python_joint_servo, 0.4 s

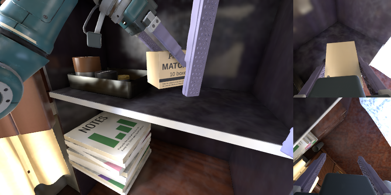R joints 92 5 -70 91 93 -108 133, 295 19 110, -1 4 -100, -72 -69 -2, 80. L joints 50 19 -10 98 52 -95 -14, 482 112 129, 54 -53 -65, -70 -72 1, 69. Torso joints 653. Camera 184 40 148, 84 40 -36, 43 -90 0
right.servo_j([1.608, 0.088, -1.221, 1.586, 1.632, -1.881, 2.324])
right.gripper.move(0.080)
left.servo_j([0.867, 0.330, -0.176, 1.713, 0.914, -1.662, -0.247])
left.gripper.move(0.069)
torso.move(0.653)

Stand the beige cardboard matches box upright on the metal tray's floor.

left.servo_j([0.937, 0.352, -0.177, 1.535, 0.795, -1.561, -0.233])
left.gripper.move(0.066)
